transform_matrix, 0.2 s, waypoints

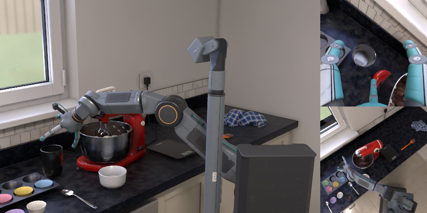R 382 734 188, 48 61 -63, 79 -62 0, 142, tips 0 -82 147, 71 41 147, -71 41 147. Camera -1340 380 773, 96 -3 -26, -3 -100 1
matrix: 0.391 0.785 0.480 0.382 0.495 -0.619 0.610 0.734 0.776 -0.001 -0.630 0.188; gripper: 0.142; thumb: 0.000 -0.082 0.147; index: 0.071 0.041 0.147; middle: -0.071 0.041 0.147

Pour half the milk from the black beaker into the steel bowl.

matrix: 0.391 0.785 0.480 0.382 0.495 -0.619 0.609 0.735 0.776 0.000 -0.631 0.160
